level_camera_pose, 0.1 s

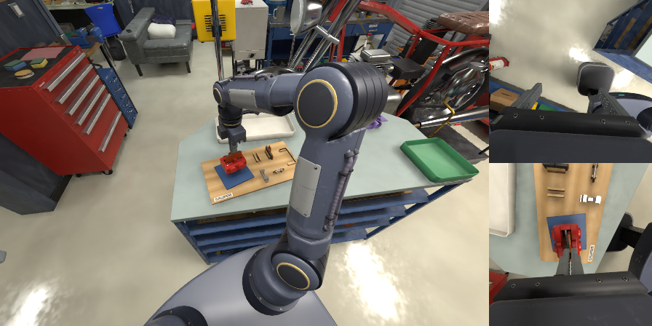R -40 486 460, 0 100 0, 48 0 -87, 3. L -510 372 48, 0 100 0, 87 0 50, 110. Base. Head -30 51. Camera 658, 0 78 63, 100 0 0
R490622365500600500548500413003 L372593262500600500587500550110 B500500500 E500500

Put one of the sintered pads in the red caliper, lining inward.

R490623365500600501548501413000
